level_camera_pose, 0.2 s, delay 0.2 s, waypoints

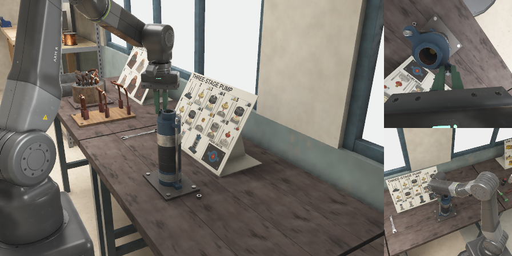R -96 365 1072, 0 100 0, -99 0 13, 12. Base. Camera 606, 0 37 93, 100 0 0
R476591518500600500401500513012 B500500500

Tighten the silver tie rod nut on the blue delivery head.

R476591518500600500404500529000
